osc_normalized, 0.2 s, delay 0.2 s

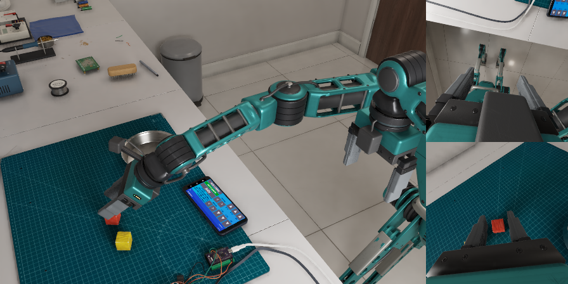R 767 -318 53, 63 -35 -69, -49 -87 0, 44. L 345 -32 198, 0 0 -100, 0 -100 0, 94. Camera 837 321 726, -34 -69 -64, -89 45 -1

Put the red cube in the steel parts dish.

[0.006, 0.001, -0.054, 0.000, 0.000, 0.000, 0.07, 0.000, 0.000, 0.000, 0.000, 0.000, 0.000, -1.00]
